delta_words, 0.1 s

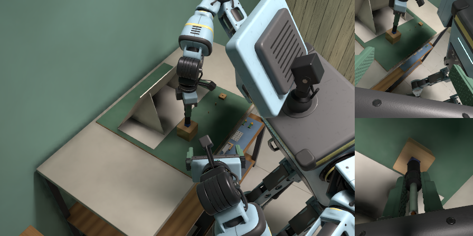R 35 959 926, 0 100 0, 16 0 -99, 21. L 92 720 550, 6 48 88, 99 -10 -1, 110. Base. Camera 1103, 0 73 68, 100 0 0

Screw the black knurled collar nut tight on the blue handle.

R right 0 ccw 5 close 6 L right 0 B500500500
